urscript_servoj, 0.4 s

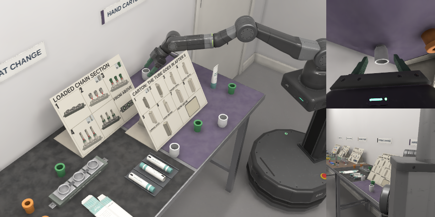R joints 24 79 19 11 46 -18, 863 -395 54, 59 -11 -80, 19 98 0, 76. Torso joints 501. Base. Camera 1454 1192 1307, -29 -68 -67, -92 38 2
servoj([0.4196, 1.3854, 0.3234, 0.1863, 0.8112, -0.3158])
rq_move(79)
set_torso([0.501])
set_base([0.000, 0.000, 0.0000])

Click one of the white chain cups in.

servoj([0.4169, 1.4387, 0.2557, 0.1822, 0.8227, -0.3085])
set_base([0.000, 0.000, 0.0002])
